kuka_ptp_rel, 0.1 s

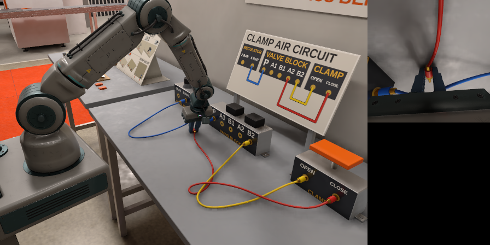R joints 18 49 14 101 20 29 -97, 602 11 15, 11 33 -94, -95 32 0, 15. Torso joints 575. Base. Camera -99 -787 599, 56 69 -46, 77 -63 -1

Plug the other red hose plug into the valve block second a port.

PTP_REL {A1 0.35, A2 -0.23, A3 0.05, A4 0.15, A5 -0.06, A6 0.17, A7 -0.19}
GRIP(0.0)
